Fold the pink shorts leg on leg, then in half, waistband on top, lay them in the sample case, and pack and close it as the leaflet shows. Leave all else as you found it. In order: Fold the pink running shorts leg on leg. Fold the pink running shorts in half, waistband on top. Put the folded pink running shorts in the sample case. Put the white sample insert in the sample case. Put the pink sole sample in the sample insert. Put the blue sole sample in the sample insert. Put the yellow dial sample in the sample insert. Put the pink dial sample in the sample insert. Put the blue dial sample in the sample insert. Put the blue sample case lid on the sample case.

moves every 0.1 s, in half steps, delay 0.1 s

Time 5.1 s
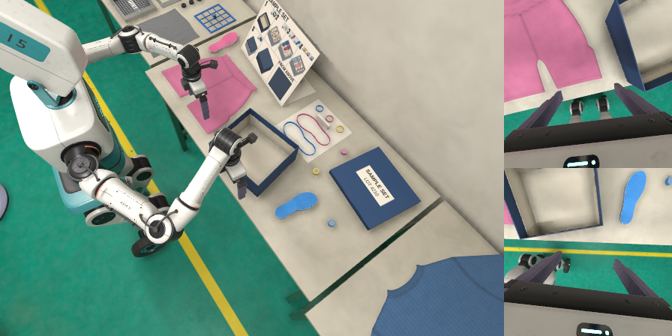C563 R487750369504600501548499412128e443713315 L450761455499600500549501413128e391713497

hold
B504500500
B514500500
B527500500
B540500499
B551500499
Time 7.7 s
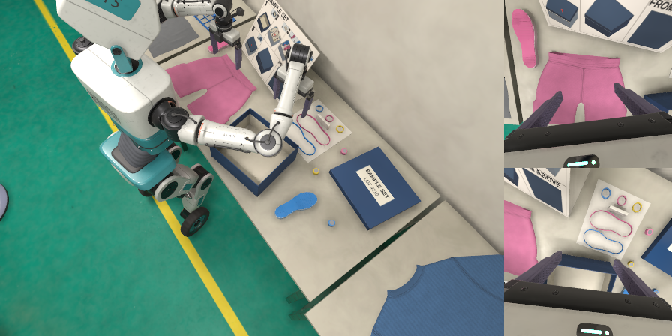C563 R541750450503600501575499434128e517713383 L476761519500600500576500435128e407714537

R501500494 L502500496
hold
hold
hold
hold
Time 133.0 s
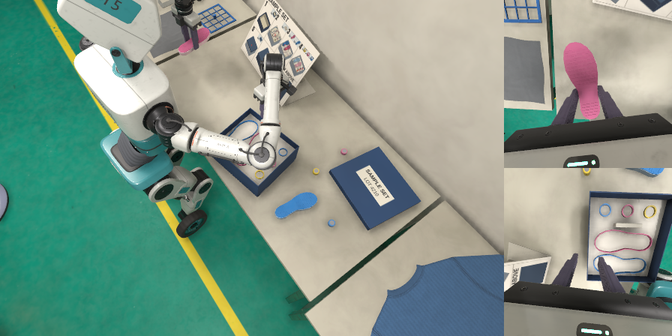C563 R524755442502600496423499436050e512715373 L437756536500600501573501432047e368703562

hold
B499500495
B496500486
B493500476
L500498497 B490500466
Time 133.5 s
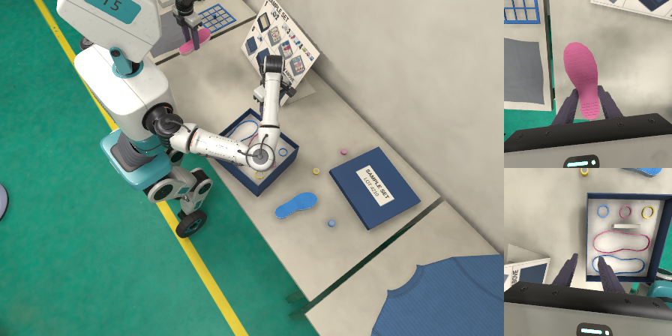C563 R523755440502600497422499437050e511715370 L438756535500600501573501431047e370703562

R500500497 B488501457
B485501449
B483501442
L502500499 B482501435
B481501429
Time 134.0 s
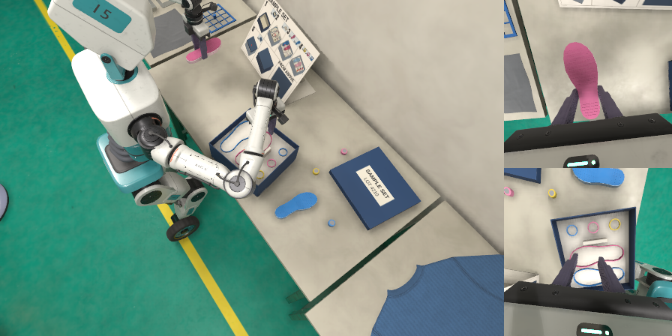C563 R517755411501600497412499452050e492715346 L449756520500600501559501419047e386703559

R499500498 B479501425
B478502423
R499498498 L499498498 B478502421
B478502420
B478501421
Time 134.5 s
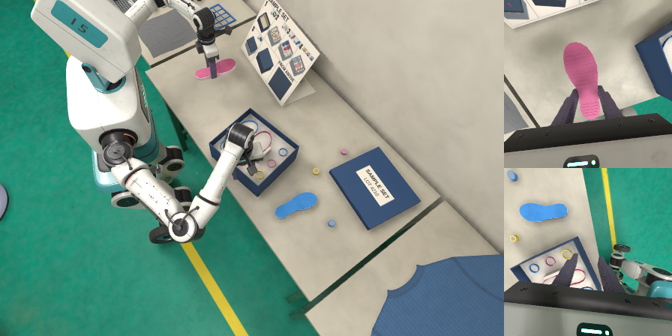C563 R495755369500600497402499479050e453715313 L462756493500600501534501406047e413703548

B478501423
B479501426
B481502431
B482501437
R501500502 B484501444
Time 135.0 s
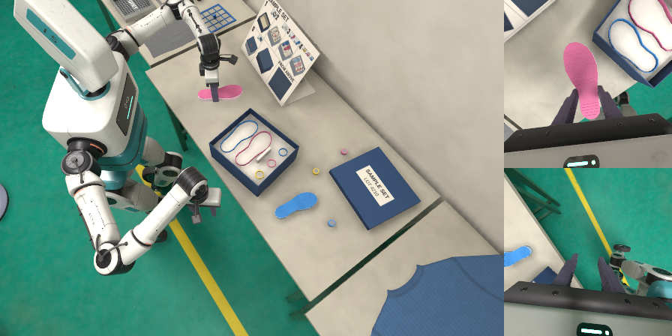C563 R463754335499600497400500507050e407715293 L466756463500600501506501400047e435703530

B486501452
R501500502 L500500503 B489501460
B492500469
B494500479
B497500489
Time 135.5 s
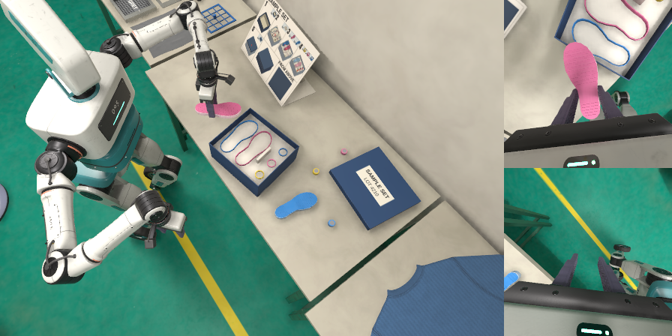C563 R440754320499600497403500525050e377715288 L465756445500600501488501401047e446703517

R503500503 L500500503 B500500494
B504500491
B508500480
R499500496 L500500497 B513499468
B517499458
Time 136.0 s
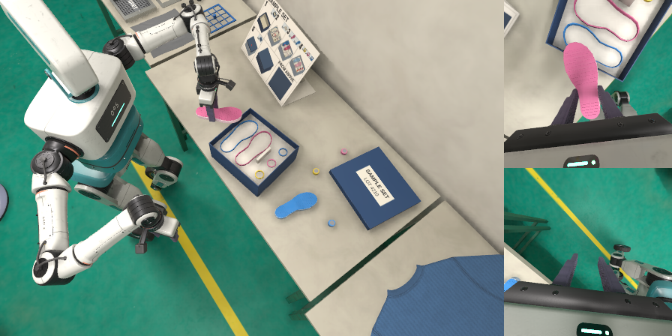C563 R436754317498600497404499528050e372715287 L466756441501600501485501401047e451703512

B520499450
L502500499 B523499442
B526498435
R499502498 L500500497500502500500 B528498429
B529498425
